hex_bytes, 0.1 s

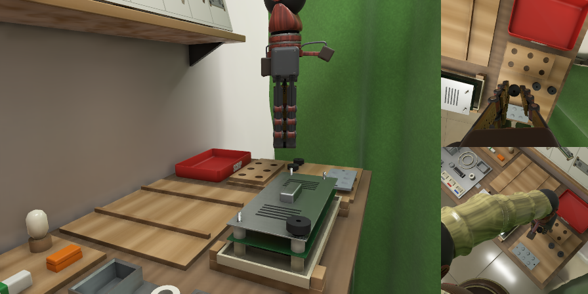R 131 131 652, 1 100 -1, 18 1 98, 24. Camera 1056, -1 22 97, 100 3 0

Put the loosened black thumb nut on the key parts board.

8068328D57FE8078E1D6F
